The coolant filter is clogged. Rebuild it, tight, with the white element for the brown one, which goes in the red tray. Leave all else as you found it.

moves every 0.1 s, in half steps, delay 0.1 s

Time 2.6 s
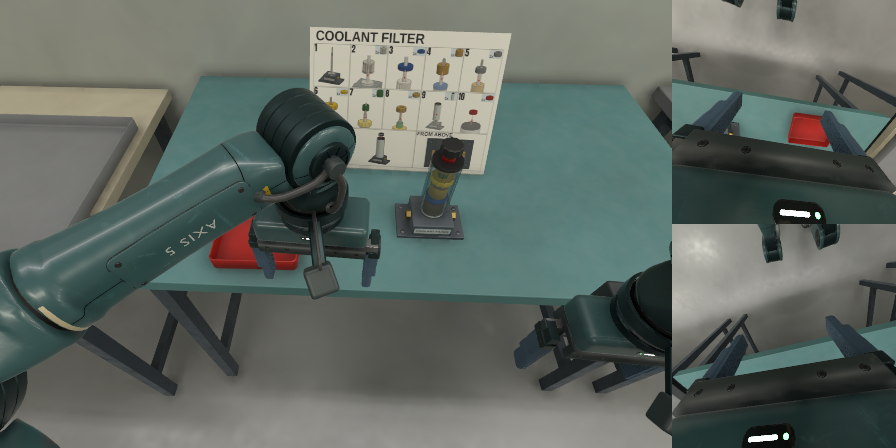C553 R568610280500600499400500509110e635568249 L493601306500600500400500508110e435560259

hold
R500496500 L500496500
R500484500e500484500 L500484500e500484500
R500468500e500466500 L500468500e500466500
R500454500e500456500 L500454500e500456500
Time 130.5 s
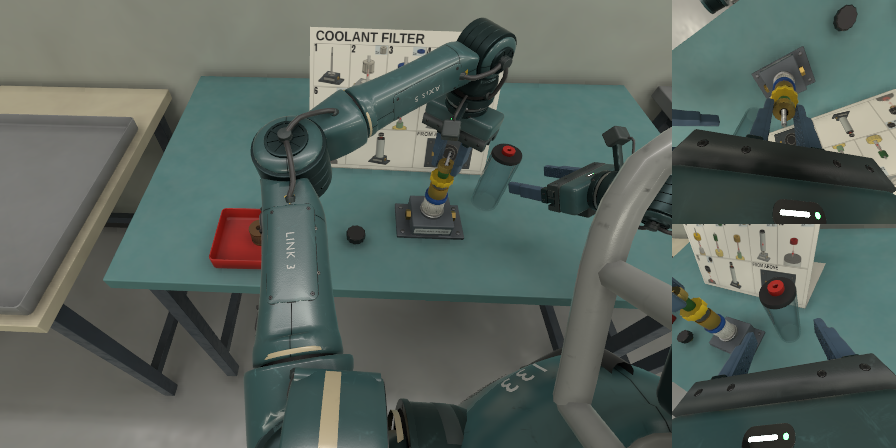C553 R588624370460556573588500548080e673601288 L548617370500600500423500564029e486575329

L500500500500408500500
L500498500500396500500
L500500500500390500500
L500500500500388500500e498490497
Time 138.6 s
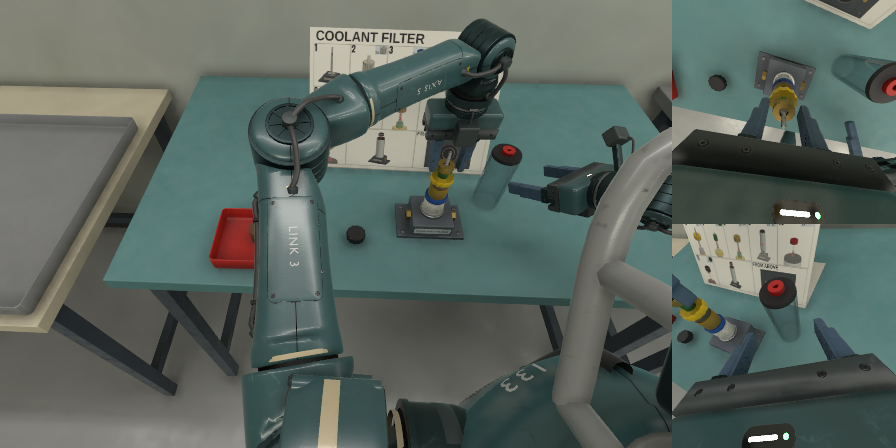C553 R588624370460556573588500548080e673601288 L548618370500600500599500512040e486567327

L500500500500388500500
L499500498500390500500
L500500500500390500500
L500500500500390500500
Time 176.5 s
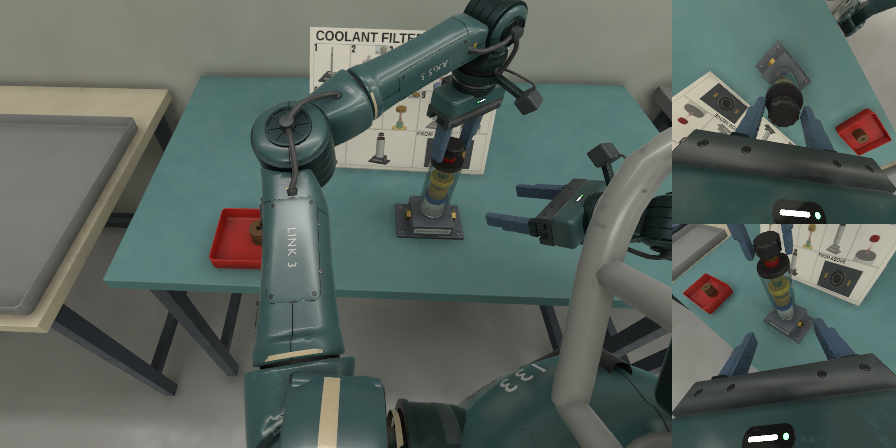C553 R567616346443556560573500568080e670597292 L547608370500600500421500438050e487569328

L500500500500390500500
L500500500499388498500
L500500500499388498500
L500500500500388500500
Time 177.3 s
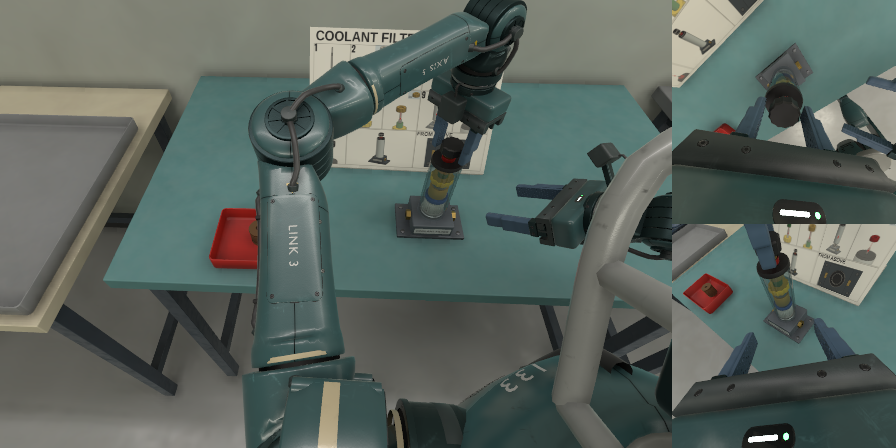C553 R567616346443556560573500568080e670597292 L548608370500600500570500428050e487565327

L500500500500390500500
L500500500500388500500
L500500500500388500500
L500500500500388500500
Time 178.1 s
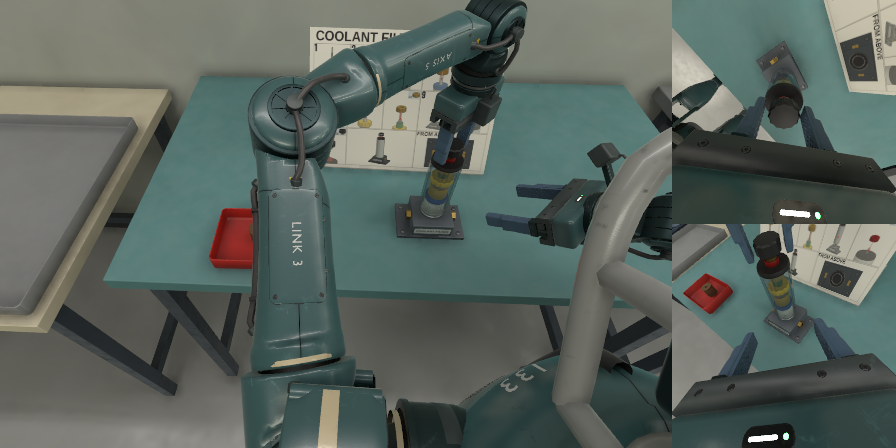C553 R567616346443556560573500568080e670597292 L547608370500600500565500576050e488560325

L500500500500390500500e502480492
L497500499500404500500
L500500500500426500478
L502502499500486500500
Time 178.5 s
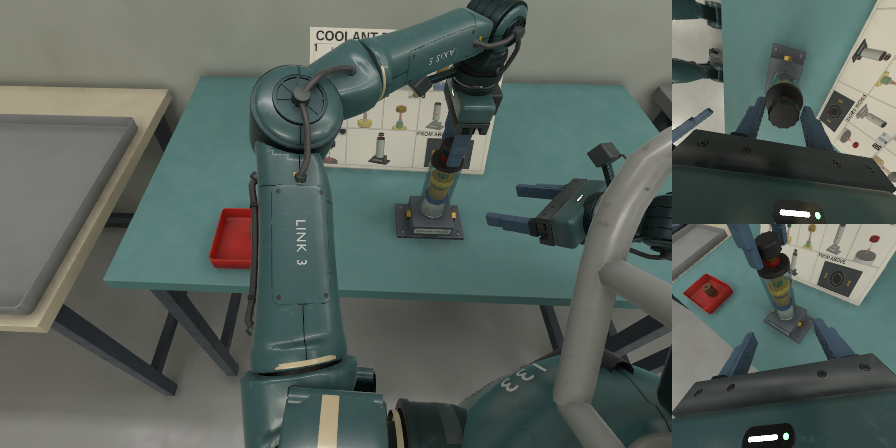C553 R567616346443556560573500568080e670597292 L547608370500600500495500600050e488556323

L500500500500548500500
L500500500499588498500
L500500500500606500500
L500500500500610500500
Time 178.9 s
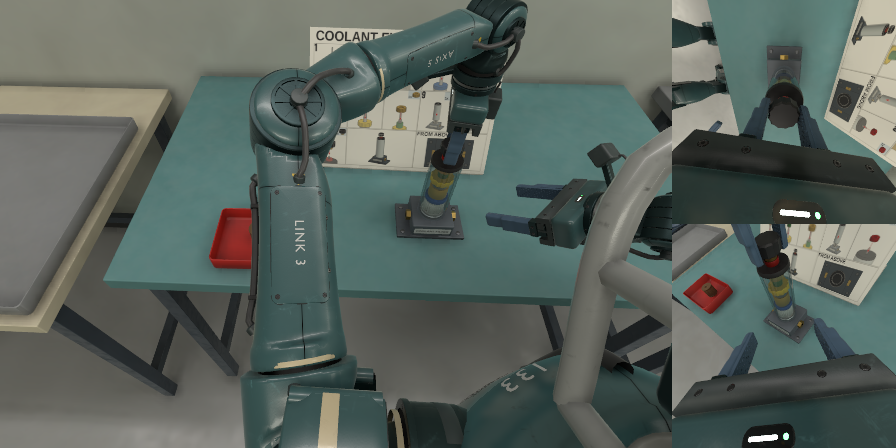C553 R567616346443556560573500568080e670597292 L548608370500600500533500594038e488557324

L500500500500612500500
L500500500500612500500
L500500500500612500500
L500500500500612500500
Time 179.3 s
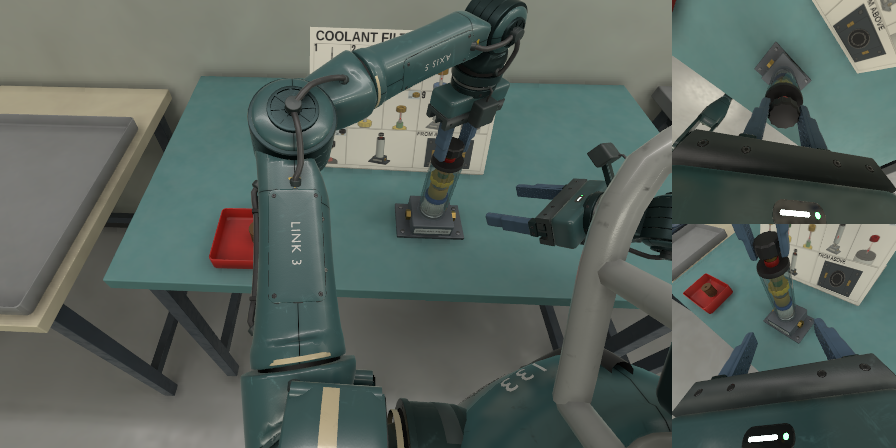C553 R567616346443556560573500568080e670597292 L548608370500600500592500539038e487561325

L500498500500610500500
L500498500500610500500
L500498500500612500500
L500498500500612500500e500504500
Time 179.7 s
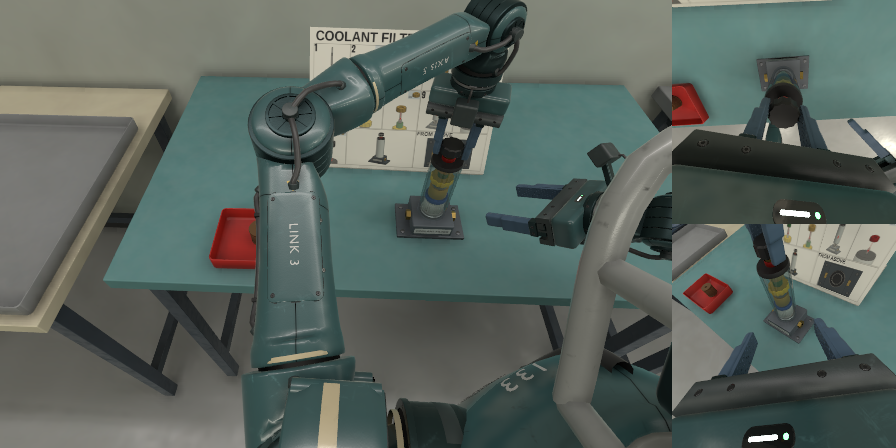C553 R567616346443556560573500568080e670597292 L548608370500600500591500458038e487563326

L500498500500612500500
L500498500500612500500
L498498501500612500500
L498498501500612500500
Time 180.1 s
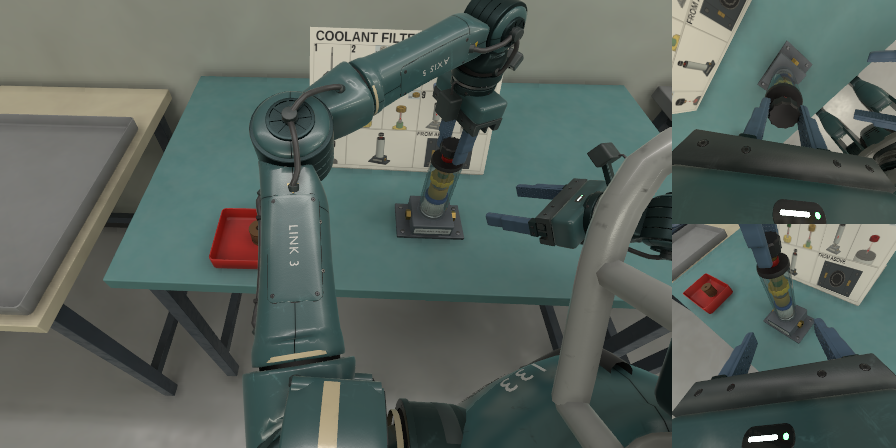C553 R567616346443556560573500568080e670597292 L548608370500600500529500404038e487565327

L498498501502612499500
L498498501502610499500
L498498501502608499500
L498498501502598499500
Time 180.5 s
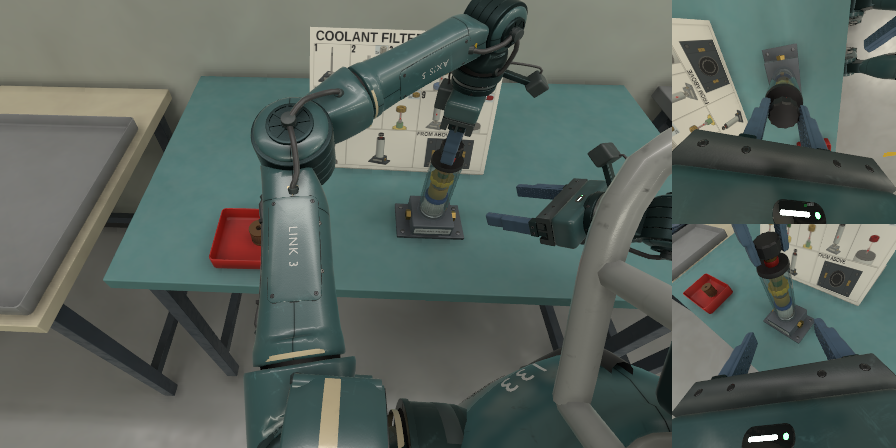C553 R568616346443556560573500568080e670597292 L548609370500600500449500414038e487567327

L498498501502582499500
L498498501502548499500
hold
hold
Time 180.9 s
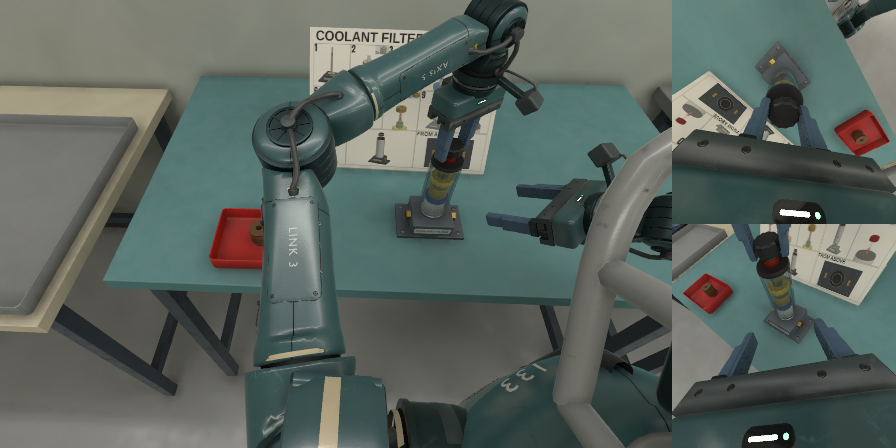C553 R568616346443556560573500568080e670597292 L548609370500600500416500446038e488569328

hold
L498498501500520500500
L498498501500542500500
L498498501502568499500
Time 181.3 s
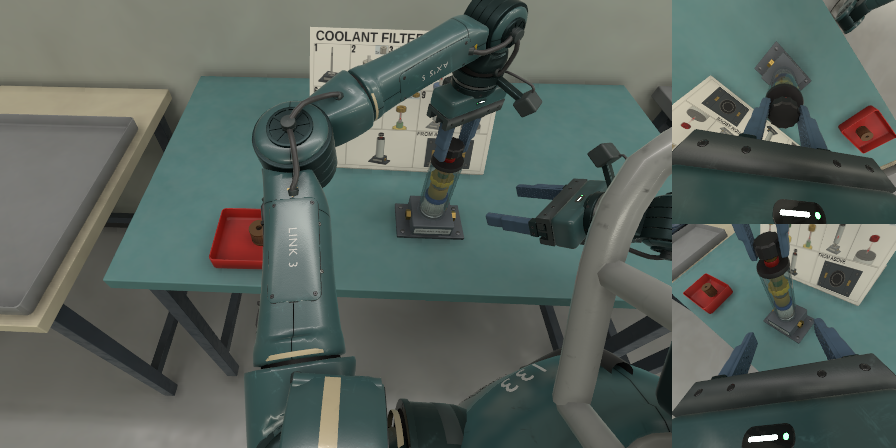C553 R567616346443556560573500568080e670597292 L548609370500600500411500454038e488569328

L498498501502586499500
L498498501500578500500
L500498500500558500500
L499498498500534500500
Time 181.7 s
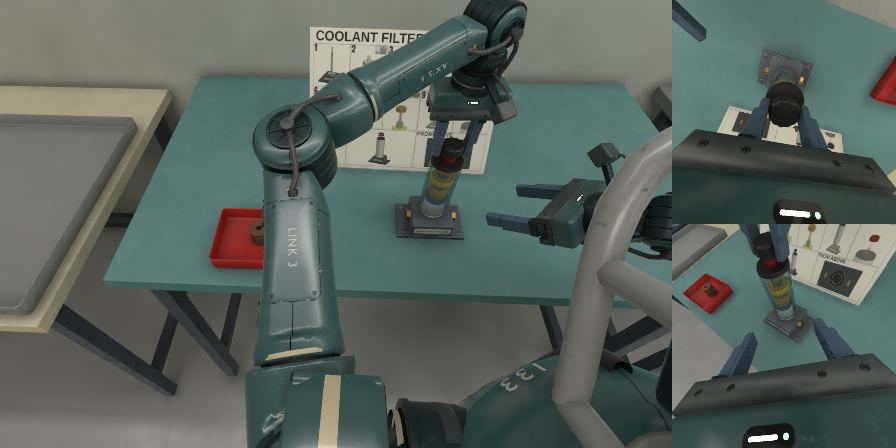C553 R568616347443556560573500568080e670597292 L548609370500600500400500504040e488570328

hold
hold
L499498498500502500522
hold
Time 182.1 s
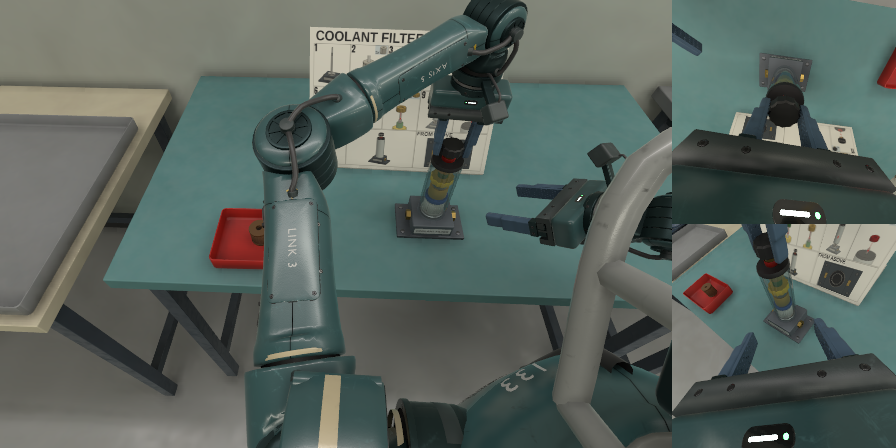C553 R568616346443556560573500568080e670597292 L548608370500600500401500514039e487570328

L499500498
hold
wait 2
L500498500
L500486500
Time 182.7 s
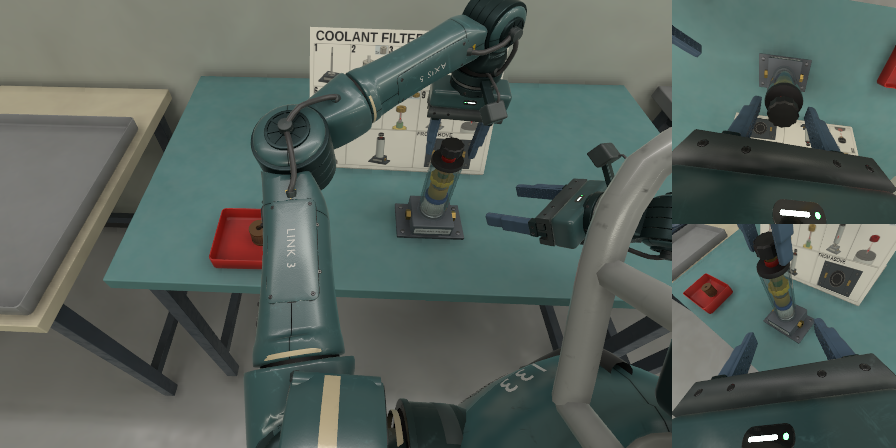C553 R567616346443556560573500568080e670597292 L547608370500600500401500514061e487570328

L500472500
L497456495e504466491
L488444489e495450484
L469444477e471450480
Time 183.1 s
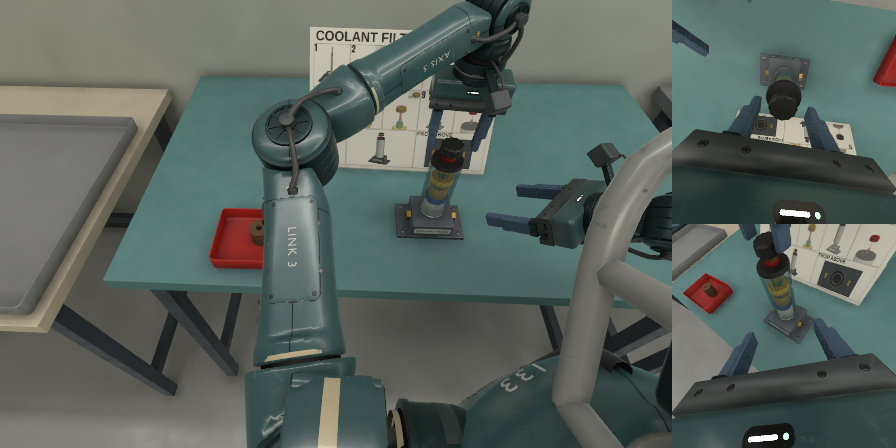C553 R567616346443556560573500568080e670597292 L547603369500600500401500514061e488566327

L452452464e448456476
L434464451e424464469
L423472440e412466460
L422476438e413476458
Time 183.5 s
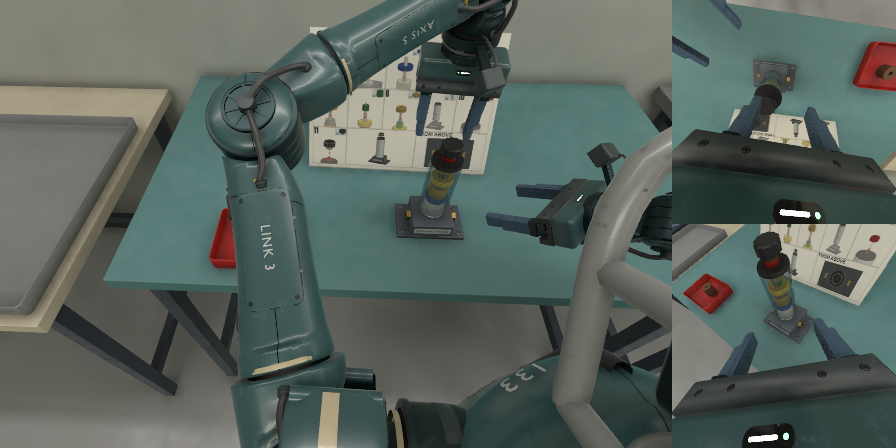C553 R567616346443556560573500568080e670597292 L538592362500600501401500514061e477557322

L429480445498500501500e426488464
L447488460
L467492473
L483496487
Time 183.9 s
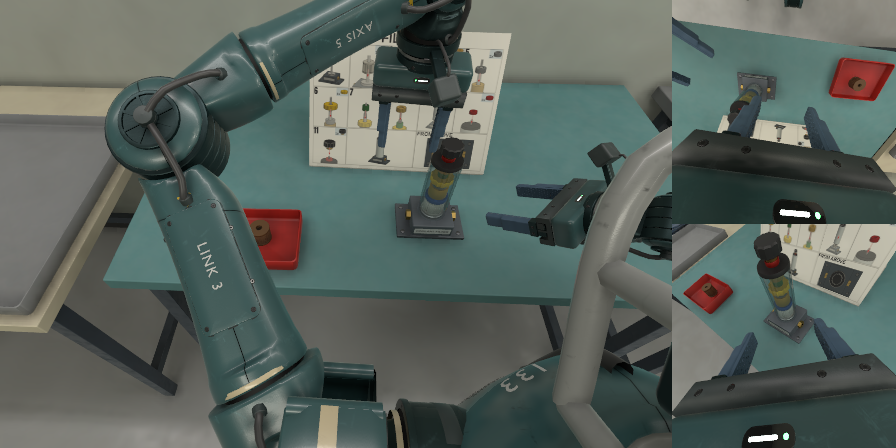C553 R567616346443556560573500568080e670597292 L523588351500600500401500514061e461553314

hold
hold
hold
hold
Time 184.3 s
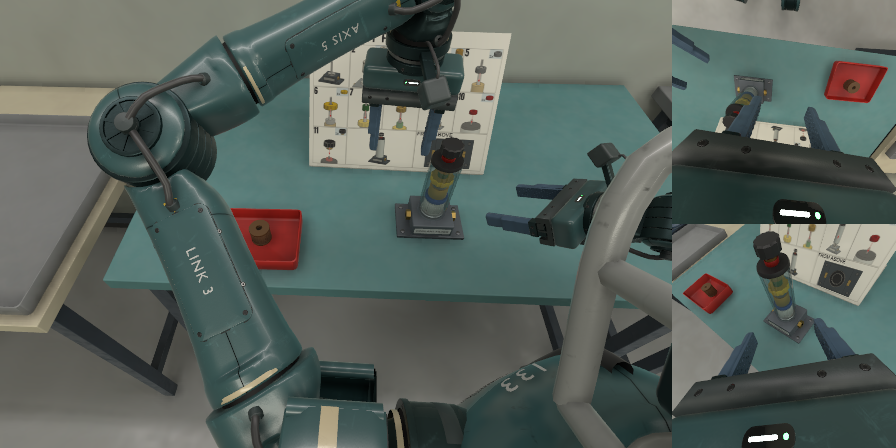C553 R567616346443556560573500568080e670597292 L521587349500600500401500514061e459554313

hold
hold
hold
hold
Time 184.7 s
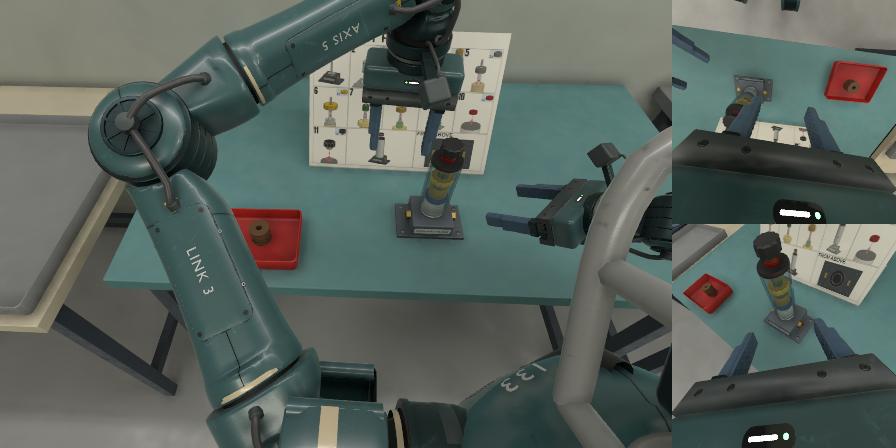C553 R567616346443556560573500568080e670597292 L521587349500600500401500514061e459554313

hold
hold
hold
hold
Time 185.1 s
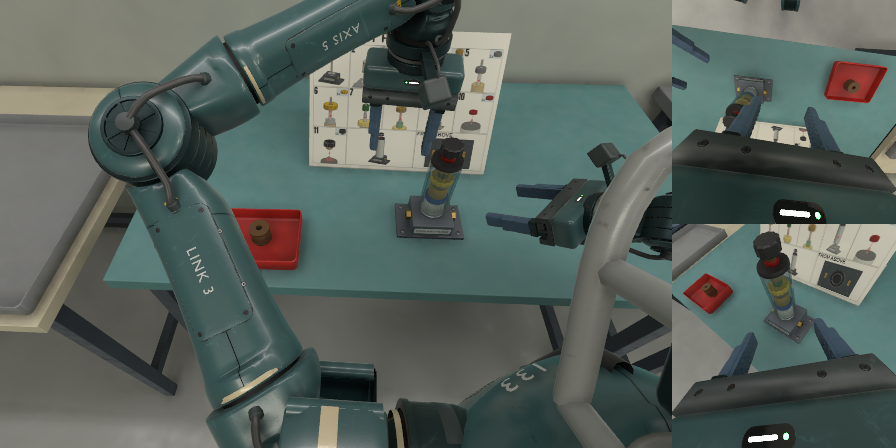C553 R567616346443556560573500568080e670597292 L521587349500600500401500514061e459554313

done
